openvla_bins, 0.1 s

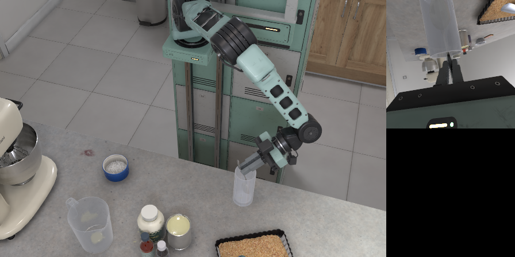R 155 123 1370, -81 56 17, 35 69 -63, 10. Camera 1260, -2 -68 -73

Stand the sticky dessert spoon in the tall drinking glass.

129 130 130 128 128 128 0
